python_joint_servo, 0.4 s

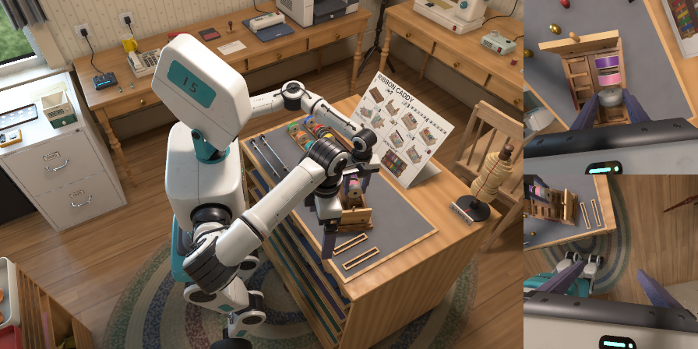R joints -4 137 38 99 -37 105 -146, 326 -296 416, 0 0 -100, 0 -100 0, 128. L joints 97 12 -102 67 100 -83 141, 550 62 94, 0 1 -100, 100 -4 0, 55. Torso joints 348. Base. Camera 174 -797 1212, 3 66 -75, 99 -11 -6
right.servo_j([-0.069, 2.382, 0.657, 1.721, -0.650, 1.826, -2.548])
right.gripper.move(0.128)
left.servo_j([1.691, 0.210, -1.780, 1.167, 1.742, -1.456, 2.464])
left.gripper.move(0.055)
torso.move(0.348)
base.move(0.000, 0.000, 0.000)

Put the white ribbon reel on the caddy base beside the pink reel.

left.servo_j([1.641, 0.200, -1.787, 1.132, 1.718, -1.421, 2.440])
left.gripper.move(0.067)
